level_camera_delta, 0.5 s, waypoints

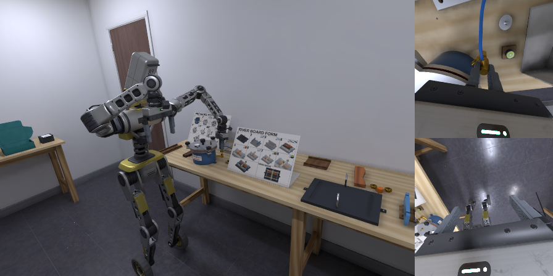R -212 263 842, 0 100 0, -64 0 -77, 110. L 53 600 1479, -9 100 -5, 43 -1 -90, 18. Base. Camera 699, -3 33 94, 100 9 0

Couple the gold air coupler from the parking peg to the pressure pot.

R500500500 L500505500500500500482 B500500500
